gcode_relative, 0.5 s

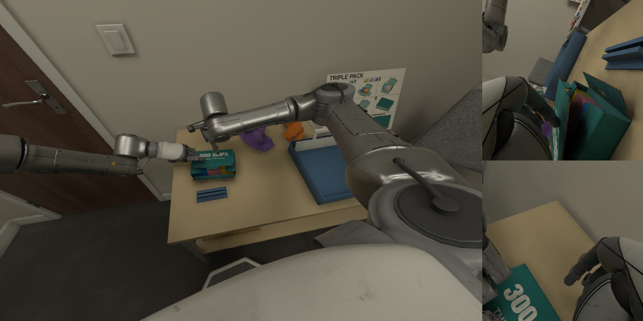R 631 -79 90, -16 -3 -99, 98 15 -16, 58, tips 10 0 134, 16 102 135, 7 47 81, -11 43 71. L 606 10 51, 23 -52 -83, 50 79 -36, 51, tips 11 -5 134, 14 -99 135, 7 -47 80, -11 -44 71. Base. Camera 128 -26 588, 59 -23 -78, -36 -93 0

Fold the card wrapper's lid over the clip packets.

T1 G91 G1 X0.8 Y1.2 Z-6.2 A0.0 B0.0 C0.0 S58.2
T2 G91 G1 X0.1 Y-0.3 Z0.0 A0.0 B0.0 C0.0 S48.2
T2 M100 (index) 2.6 3.1 0.6
